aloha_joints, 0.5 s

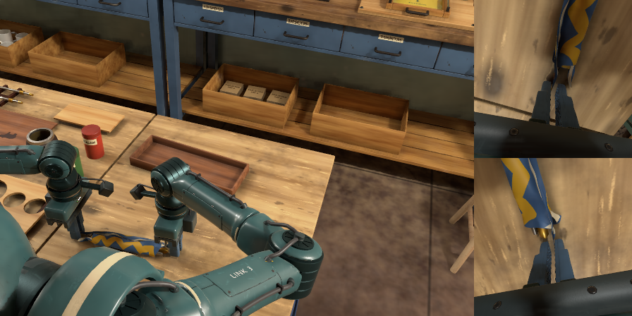R joints 66 30 -83 96 68 -87 -31, 444 -100 15, 0 0 -100, 99 12 0, 7. L joints 60 36 -79 106 65 -89 -15, 410 127 14, 0 0 -100, -99 -13 0, 8. Torso joints 387. Base. Camera -148 -415 816, 74 23 -63, 33 -94 4
[1.040, 0.637, -1.376, 1.850, 1.129, -1.557, -0.270, 0.08, 1.143, 0.517, -1.457, 1.678, 1.193, -1.511, -0.538, 0.07, 0.387, 0.000, 0.000, 0.000]

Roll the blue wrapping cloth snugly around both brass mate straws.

[1.049, 0.648, -1.367, 1.869, 1.142, -1.570, -0.267, 0.14, 1.151, 0.523, -1.451, 1.690, 1.201, -1.522, -0.534, 0.14, 0.387, 0.000, 0.000, 0.000]
